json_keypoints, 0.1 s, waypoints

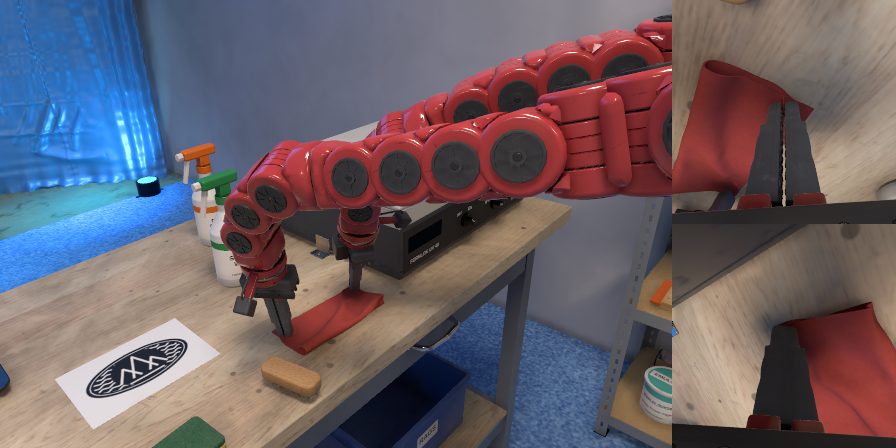R 704 29 18, 30 -21 -93, -79 49 -37, 0. L 701 205 16, 12 -24 -96, 83 55 -3, 2. Camera 121 629 553, 65 -62 -44, -71 -70 -5
{"right": {"points": [667.8, 54.4, 129.4, 711.9, 23.8, 21.6, 696.1, 33.5, 14.2]}, "left": {"points": [686.6, 233.0, 131.6, 709.8, 210.8, 15.4, 691.7, 198.7, 16.2]}}

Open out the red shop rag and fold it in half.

{"right": {"points": [667.3, 55.9, 128.7, 711.6, 24.8, 21.1, 695.8, 34.5, 13.7]}, "left": {"points": [684.8, 233.6, 135.2, 713.4, 212.2, 20.0, 694.1, 199.3, 19.9]}}
